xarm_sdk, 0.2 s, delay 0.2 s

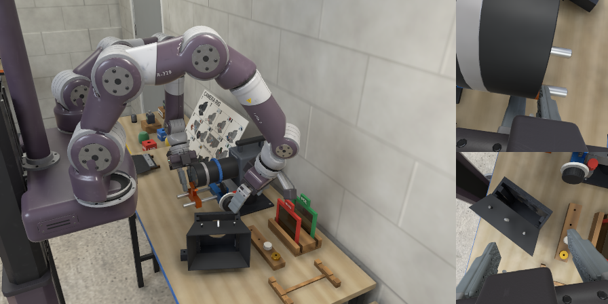R 406 -210 251, -19 41 -89, 91 42 0, 94. L 372 133 93, 0 -54 -84, -100 1 -1, 19. Base. Camera -12 -923 823, 40 79 -47, 89 -45 1
right.set_servo_cartesian([406.3, -209.9, 251.2, 179.9, -26.9, 114.6])
right.set_gripper_position(849)
left.set_servo_cartesian([372.0, 132.7, 92.7, -179.4, -32.7, -90.8])
left.set_gripper_position(176)
base.move(0.0, 0.0, 0.0)

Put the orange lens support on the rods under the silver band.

right.set_gripper_position(850)
left.set_servo_cartesian([405.3, 132.1, 93.0, -179.1, -32.6, -90.8])
left.set_gripper_position(72)
base.move(0.0, -0.2, 0.0)
